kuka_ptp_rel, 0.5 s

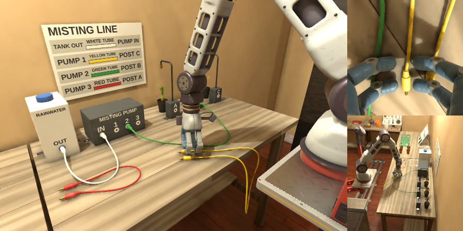R joints -23 35 127 20 22 -146, 664 190 8, -11 10 -99, -86 49 14, 21, tips 19 -19 130, 18 18 130, -18 18 130, -18 -18 130. Torso joints 380. Base. Camera 205 622 443, 72 -56 -42, -62 -78 -2

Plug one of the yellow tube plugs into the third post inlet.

PTP_REL {A1 -0.13, A2 0.70, A3 -0.04, A4 0.59, A5 -0.62, A6 -0.51}
GRIP(18.5)
SET_thumb({thumb_x 0.0, thumb_y 2.3, thumb_z -0.5})
SET_index({index_x 0.0, index_y -1.3, index_z -0.1})
SET_middle({middle_x 0.0, middle_y -2.3, middle_z -0.1})
SET_ring({ring_x 0.0, ring_y 2.3, ring_z -0.1})
